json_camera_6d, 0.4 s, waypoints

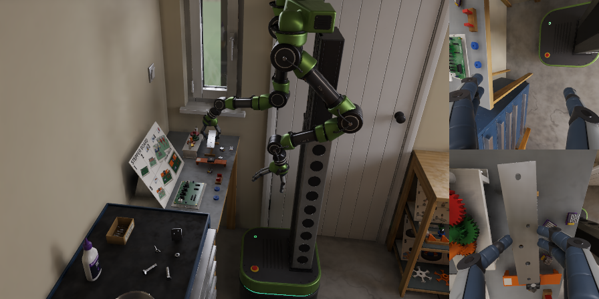R -80 -71 2416, 4 86 52, 100 -1 -6, 38, tips 0 -27 145, 12 28 147, -12 28 146. L 212 168 1949, -38 71 59, 90 42 7, 126, tips 0 75 145, 12 -74 147, -12 -74 147. Base. Camera 2083, 0 -85 -52
{"right": {"position": [-0.080, -0.071, 2.416], "rotation": [0.047, -0.517, 0.855, 0.998, -0.008, -0.060], "gripper": 0.038, "thumb": [0.000, -0.027, 0.145], "index": [0.012, 0.028, 0.147], "middle": [-0.012, 0.028, 0.146]}, "left": {"position": [0.212, 0.168, 1.949], "rotation": [0.201, -0.563, 0.802, 0.905, 0.420, 0.068], "gripper": 0.126, "thumb": [0.000, 0.075, 0.145], "index": [0.012, -0.074, 0.147], "middle": [-0.012, -0.074, 0.147]}, "base": [0.000, 0.000, 0.000]}

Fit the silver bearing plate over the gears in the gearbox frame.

{"right": {"position": [-0.092, -0.112, 2.394], "rotation": [-0.449, -0.464, 0.764, 0.891, -0.291, 0.347], "gripper": 0.023, "thumb": [0.000, -0.004, 0.135], "index": [0.012, 0.008, 0.141], "middle": [-0.012, 0.008, 0.140]}, "left": {"position": [0.212, 0.168, 1.949], "rotation": [0.201, -0.563, 0.802, 0.905, 0.420, 0.068], "gripper": 0.126, "thumb": [0.000, 0.075, 0.145], "index": [0.012, -0.074, 0.147], "middle": [-0.012, -0.074, 0.147]}, "base": [0.000, 0.000, 0.000]}
